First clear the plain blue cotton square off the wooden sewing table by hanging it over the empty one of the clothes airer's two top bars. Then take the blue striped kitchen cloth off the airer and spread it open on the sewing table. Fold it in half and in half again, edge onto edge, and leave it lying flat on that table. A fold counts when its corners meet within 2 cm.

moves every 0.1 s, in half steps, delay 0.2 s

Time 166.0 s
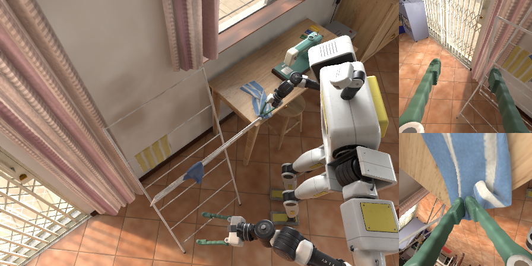C559 R592904530453587483588546489002e700835521 L490784315411542517519500598090e624754261

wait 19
R500500500500500500517
hold
hold
hold
hold
hold
hold
hold
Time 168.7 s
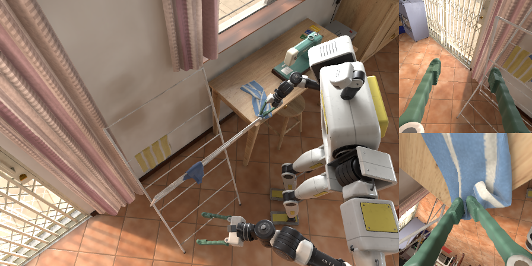C559 R592904530453587483588546489016e700835521 L490784315411542517519500598090e624754261

R500500500500500500517
hold
hold
R500498500
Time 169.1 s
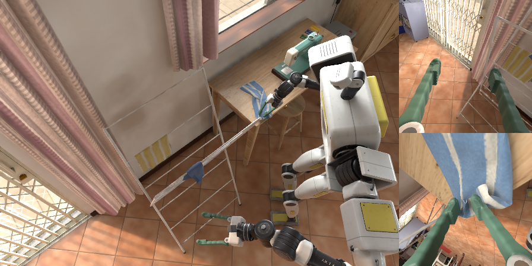C559 R592904530453587483588546489033e700835521 L490784315411542517519500598090e624754261

R501486503
R504464509
R506446520503498499500
R506434532506496499500e506466584
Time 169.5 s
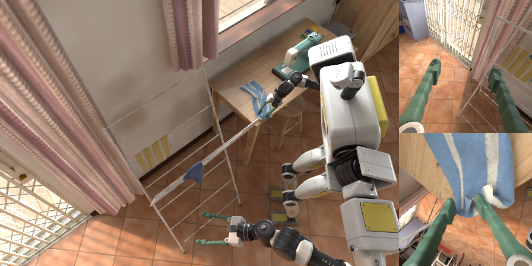C559 R593901531453587483588546489036e700834523 L490784315411542517519500598090e624754261

R504440547511494497500e508446616
R502458565519488496500e502440617
R502476577527484495500e493452586
R502488577529482495500
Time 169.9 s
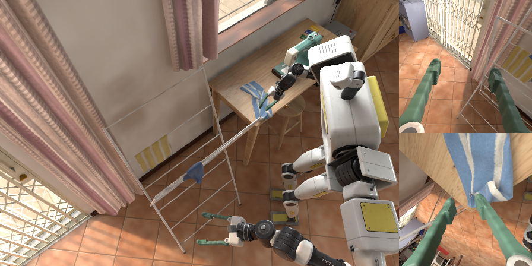C559 R594890537454588487589545493036e701827538 L490784315411542517519500598090e624754261

R502496577529482495500
R500496578529482495500
R499498580529482495500
R497502583529480492500
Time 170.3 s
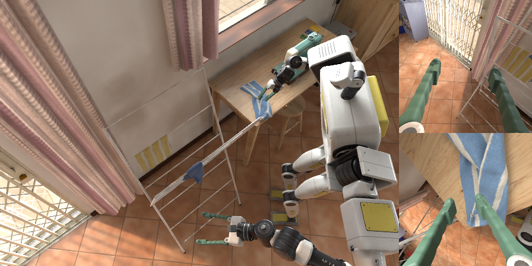C559 R594886556459591502590540517036e699819554 L490784315411542517519500598090e624753261

R492506587526480488500
R489512590525480487500
R486518590523478486500
R484522594521478482500
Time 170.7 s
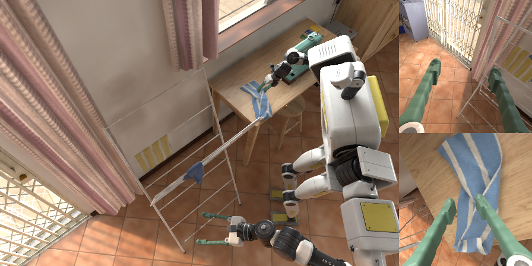C559 R593886572463592513589530535036e696816560 L490784315411542517519500598090e624753261

R482524593517478480500
R481526590517478480500
R483522576515482483500
R488514556510488488500
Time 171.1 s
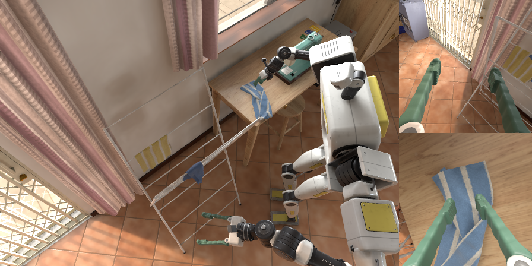C559 R590891593472594521584513553036e685812570 L490784315411542517519500598090e624753261

R493508533507492493500
R499504513
hold
hold
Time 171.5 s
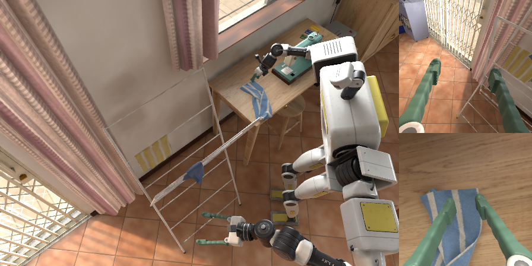C559 R587895606479594526578500563036e677809575 L490784315411542517519500598090e624753261

hold
R497518512500502500500
R497536524500504500500
R497542524500506500500
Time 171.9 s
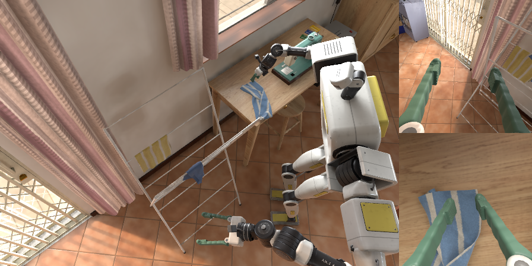C559 R587895606479594527578500563036e676810575 L490784315411542517519500598090e624753261

R498540518
R499536509
R501530503
R500518500
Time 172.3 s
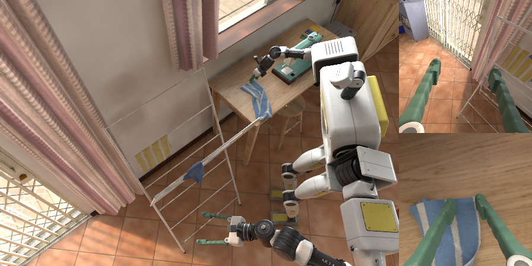C559 R587904611480594527580500560036e674813574 L490784315411542517519500598090e624753261

hold
hold
hold
R500508500500502500490
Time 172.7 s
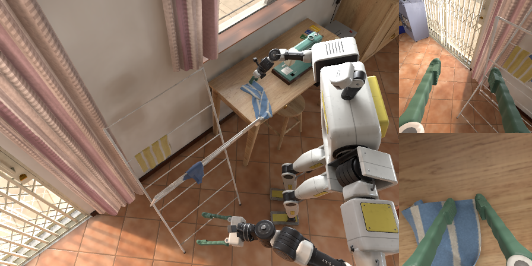C559 R586907611480594527580500560036e673813573 L490784315411542517519500598090e624753261

R500512500500502500490
R500512500500500500490
R502512501501500498490
R504510500501500498490
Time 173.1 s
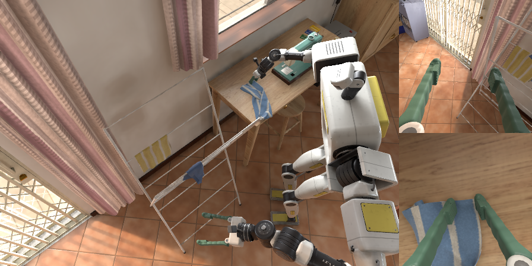C559 R586907611479594527580501560027e674814573 L491784314411542517519500598090e624753261

R504510500501500498490
R504510500499500497491
R504508500499500497493
hold
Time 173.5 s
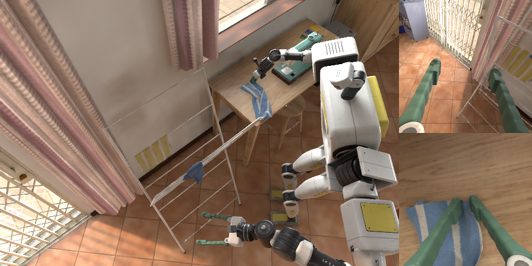C559 R586908611479594527580501560007e673814573 L490784315411542517519500598090e624753261

R502506501501500498495
hold
hold
hold
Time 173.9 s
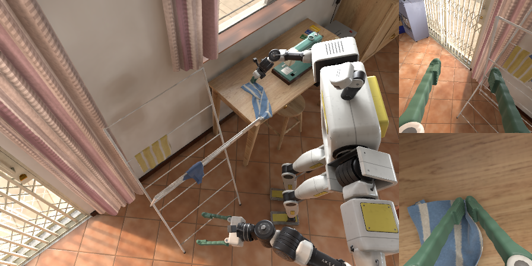C559 R586908611479594527580500560002e673814573 L490784315411542517519500598090e624753261

hold
hold
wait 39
R503482499 L504506505497506501500
R502458497 L509512508492512502494
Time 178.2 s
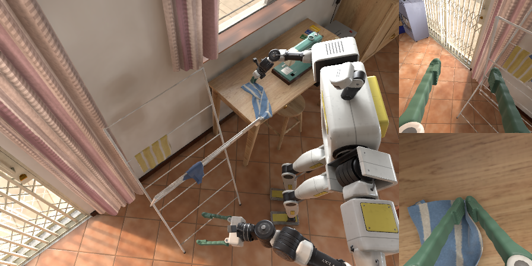C559 R586908611480594527580500560002e673814573 L490784315411542517519500598090e624753261

R499440497 L514518511487518506500
R500436496500500500500 L517526515483524508489
R499434494499500502500 L518530516481530507500
R496434495499502506500 L520530517480532509496e522514499
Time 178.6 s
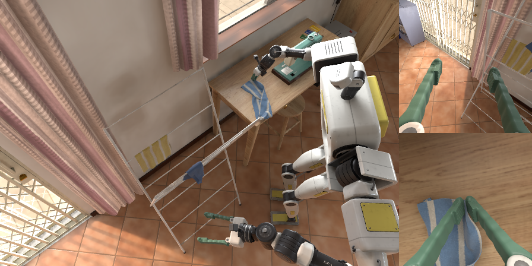C559 R586896610479594528580500560002e675811575 L493788317412540525531510594079e628755260

R494434494498502511500 L522528518480530509500e519512500
R494436494499502513500 L522530518480530509496e513510501
R493432493500502519500 L520526517480530509500
R494436491500502523500 L520534517479530508495
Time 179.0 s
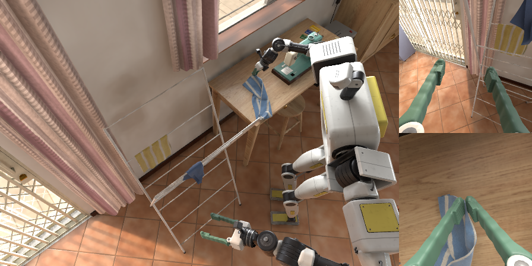C559 R585882609472592528580506559002e679807576 L497794321417540539551527582071e631757260

R492434490497502527500 L522532518479530508500
R492434490499502528500 L522530518480530509495
R492434490500504531500 L522530521480530509500
R491434492500504531500 L525532525480530509495
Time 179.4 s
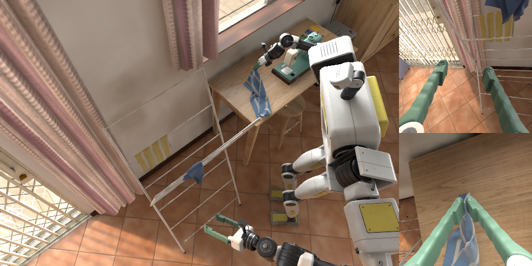C559 R584867607456586527579522558002e689808571 L502801325424542550565542563061e632757260

R493432493500504531500 L525532528479530511500
R492432490499504532500 L526534530479530511494
R492434490499502532500 L528536534479528511500
R492434490500502531500 L530534538480528513500
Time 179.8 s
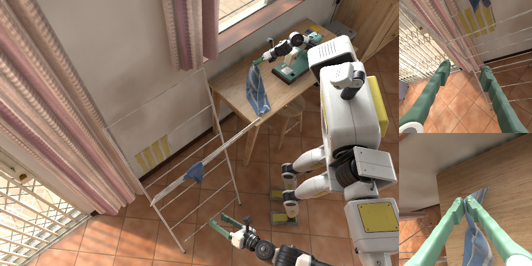C559 R582852605439574529574539555002e698813562 L508808331434545560573556539050e630757260

R492434490500504531500 L533534545479528515500
R494438491499504528500 L535536550480526516500
R494450494500502523500 L536536556482526517500
R496466495499500516500 L537534558481526519500
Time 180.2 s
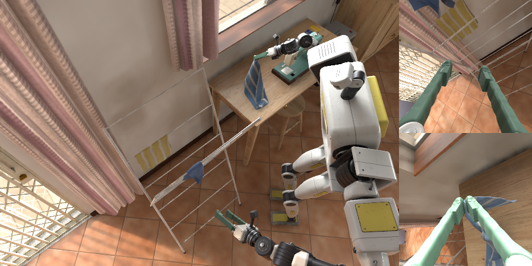C559 R581838603425559530565555553002e703818552 L515816340441548565572568515050e628756260

R497482498499500509500 L538536564482524522500
R498494499 L541536570483524523500
L541534570485524524500
L541532570484522525500
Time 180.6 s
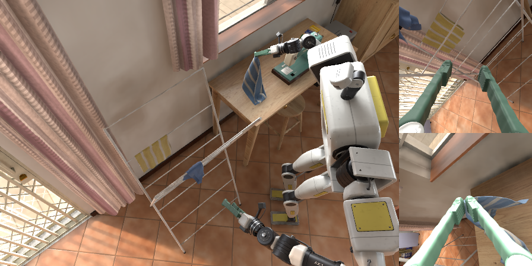C559 R580833602421553530561560552002e703820549 L523823354446548570560579492050e623756261

L540532572484522525500
L541532573485524524500
L540532572485524524500e445504513
L539532569484522525500
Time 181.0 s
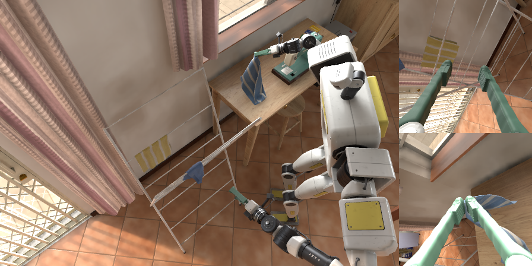C559 R580833602421553530561560552002e703820549 L532830370450547573541587473050e615758263

L537530568486522526500
L542532569487522525500e448532522
L539530569484522525500e452540524
L539530569484522525500e447540528
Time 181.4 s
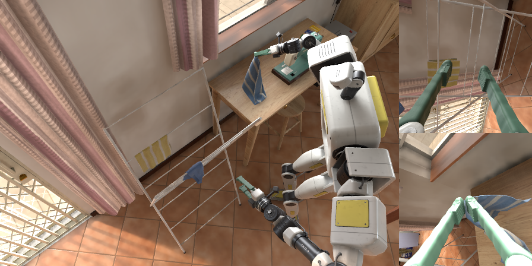C559 R580833602421554530561560552002e703820549 L541837386454546576518589458050e602761267

L539530569486524526500e442538532
L539532569484524525500
L539532569485522524500
L539532569485522524500
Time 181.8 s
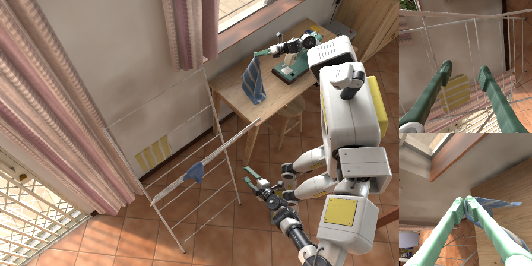C559 R580833602421554530561560552002e703820549 L549844401459547578492584446050e590770274

L541534570484522525500
L541532573486522526500e448552560
L540532575486522526500e450554565
L539530577486522526500e455556568
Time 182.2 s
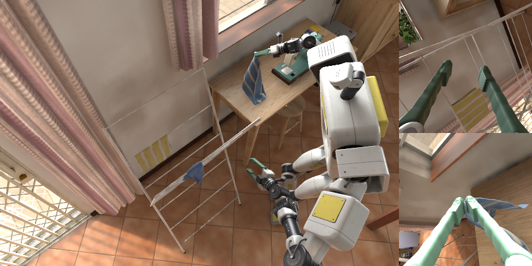C559 R580833602421554530561560552002e703820549 L558851417463548579468573440050e579782286

L541526578487522525500
L539520581489524526500
L538514583490524527500
L533508582492524528500e469544580
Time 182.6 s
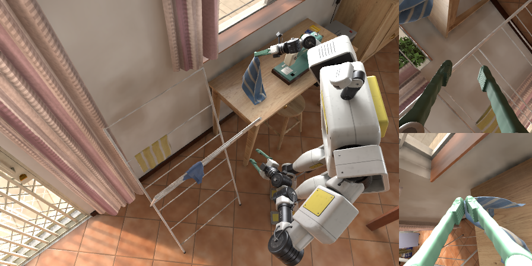C559 R580833602421554530561560552002e703820549 L567857434467549581444559441050e570794301

L531502583495524527500e470534582
L527494585496524528500e473528580
L525486584496524528500e474518578
L522482582499524528500e473508577
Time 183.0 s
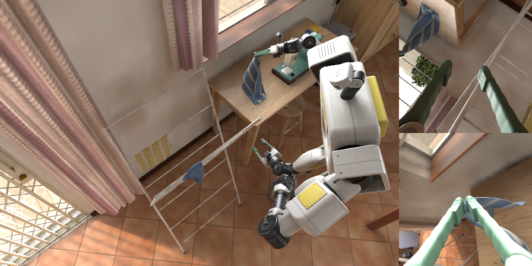C559 R580833602421553530561560552002e703820549 L573858452472546584423542451050e564802319

L519474583502524527500
L516470581502526527500
L514466580502526527500
L514468580503524525500e471478572
